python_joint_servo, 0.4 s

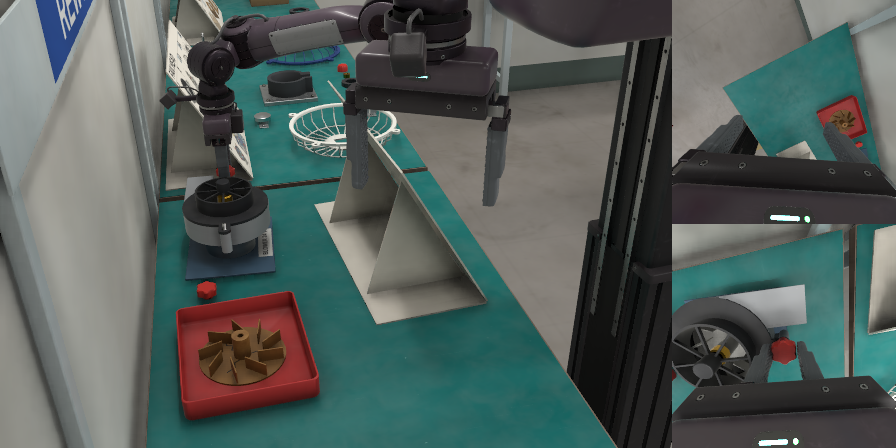R joints 18 26 25 52 -57 -73 -146, 464 -499 903, 0 0 -100, -19 -98 0, 35. L joints 130 62 -124 136 -79 14 -145, 344 236 1209, 0 0 -100, 82 -57 0, 110. Torso joints 946. Base. Camera 562 795 1514, -20 -84 -50, -97 26 -4
right.servo_j([0.319, 0.450, 0.437, 0.914, -0.999, -1.279, -2.545])
right.gripper.move(0.035)
left.servo_j([2.271, 1.083, -2.160, 2.375, -1.379, 0.244, -2.530])
left.gripper.move(0.110)
torso.move(0.946)
base.move(0.000, 0.000, 0.000)

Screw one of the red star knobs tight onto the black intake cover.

right.servo_j([0.288, 0.332, 0.561, 1.015, -0.710, -1.393, -2.040])
right.gripper.move(0.025)
left.servo_j([2.270, 1.081, -2.159, 2.373, -1.378, 0.244, -2.530])
